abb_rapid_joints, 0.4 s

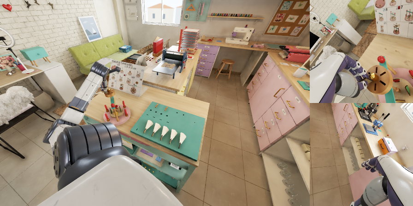R joints 102 40 -82 118 -112 102 -90, 514 -137 423, 0 0 -100, 96 -29 0, 96, tips 15 -12 123, 21 106 124, 4 106 125, -13 107 122, -28 104 102. L joints -30 51 63 100 22 -96 51, 234 766 273, -3 6 -100, 0 -100 -6, 0, tips 15 -40 124, 24 -53 125, 6 -54 125, -10 -43 56, -22 -41 51. Torso joints 822. Head 51 42. Camera 103 65 721, 47 58 -67, 77 -63 0
T_ROB_R: MoveAbsJ [101.7,39.9,-82.0,118.3,-112.3,101.7,-89.6], vmax, fine, tool0;
T_ROB_R: g_MoveTo 96.0;
T_ROB_R: Set_thumb [15.0,-11.9,123.1];
T_ROB_R: Set_index [21.1,105.6,124.2];
T_ROB_R: Set_middle [4.0,106.2,125.3];
T_ROB_R: Set_ring [-12.5,106.7,121.6];
T_ROB_R: Set_little [-28.1,104.4,102.2];
T_ROB_L: MoveAbsJ [-30.2,50.8,62.9,100.4,21.9,-95.6,50.8], vmax, fine, tool0;
T_ROB_L: g_MoveTo 0.0;
T_ROB_L: Set_thumb [15.2,-39.5,123.8];
T_ROB_L: Set_index [24.2,-52.9,124.7];
T_ROB_L: Set_middle [6.0,-53.6,125.0];
T_ROB_L: Set_ring [-10.1,-43.2,55.8];
T_ROB_L: Set_little [-21.8,-41.4,50.9];
Set_torso [822.5];
Set_head [50.8,42.0];

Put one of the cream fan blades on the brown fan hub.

T_ROB_L: MoveAbsJ [-30.0,50.1,61.8,100.2,21.4,-94.6,51.3], vmax, fine, tool0;
T_ROB_L: Set_thumb [18.1,-57.6,116.8];
T_ROB_L: Set_index [21.4,-43.0,120.3];
T_ROB_L: Set_middle [5.0,-43.6,120.0];
T_ROB_L: Set_ring [-10.2,-43.5,55.6];
T_ROB_L: Set_little [-21.2,-41.0,51.8];
